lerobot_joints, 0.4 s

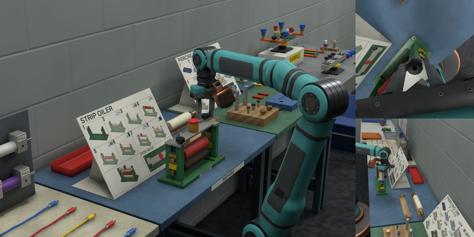R joints 35 -23 116 0 87 -167, 351 -206 999, 0 0 -100, -75 -66 0, 40. Base. Camera -168 1783 1724, 28 -90 -34, -95 -30 0
{"j1.pos": 35.3, "j2.pos": -23.4, "j3.pos": 116.1, "j4.pos": -0.1, "j5.pos": 87.4, "j6.pos": -166.6, "grip.pos": 36, "forward.pos": 0.0, "left.pos": 0.0, "turn_left.pos": 0.0}

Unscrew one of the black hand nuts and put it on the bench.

{"j1.pos": 35.6, "j2.pos": -23.5, "j3.pos": 116.1, "j4.pos": 0.1, "j5.pos": 87.2, "j6.pos": -120.0, "grip.pos": 36, "forward.pos": 0.0, "left.pos": 0.0, "turn_left.pos": 0.0}
